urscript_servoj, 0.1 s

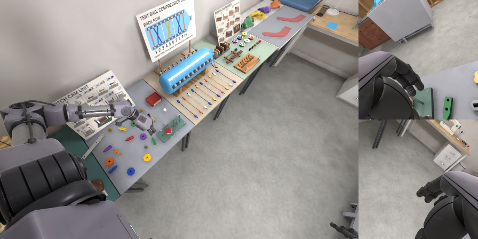R joints -8 59 125 41 -69 32, 455 -425 311, 0 0 -100, 100 0 0, 96, tips 15 -12 123, 26 105 124, 5 106 125, -16 106 122, -40 102 103. L joints -34 70 113 95 -44 -66, 292 412 141, 0 0 -100, -38 92 1, 42, tips 15 -19 125, 23 -76 125, 5 -75 125, -11 -40 66, -27 -38 60. Torso joints 785. Base. Head 45 62. Camera 205 45 899, 33 33 -88, 71 -71 0
servoj([-0.1367, 1.0220, 2.1799, 0.7087, -1.1957, 0.5522]) # right
rq_move(0) # right
set_thumb([0.015, -0.012, 0.123]) # right
set_index([0.026, 0.105, 0.124]) # right
set_middle([0.005, 0.106, 0.125]) # right
set_ring([-0.016, 0.106, 0.122]) # right
set_little([-0.040, 0.102, 0.103]) # right
servoj([-0.5980, 1.2177, 1.9647, 1.6598, -0.7677, -1.1556]) # left
rq_move(145) # left
set_thumb([0.015, -0.019, 0.125]) # left
set_index([0.023, -0.076, 0.125]) # left
set_middle([0.005, -0.075, 0.125]) # left
set_ring([-0.011, -0.040, 0.066]) # left
set_little([-0.027, -0.038, 0.060]) # left
set_torso([0.785])
set_base([0.000, 0.000, 0.0000])
set_head([0.7862, 1.0832])

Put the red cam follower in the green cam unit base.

servoj([-0.1375, 1.0229, 2.1803, 0.7081, -1.1950, 0.5530]) # right
servoj([-0.5932, 1.2045, 1.8829, 1.7531, -0.8542, -1.3772]) # left
rq_move(164) # left
set_thumb([0.015, -0.023, 0.124]) # left
set_index([0.023, -0.073, 0.125]) # left
set_middle([0.005, -0.073, 0.125]) # left
set_ring([-0.011, -0.040, 0.065]) # left
set_little([-0.027, -0.038, 0.059]) # left
set_base([0.000, 0.000, -0.0001])
set_head([0.7882, 1.0804])
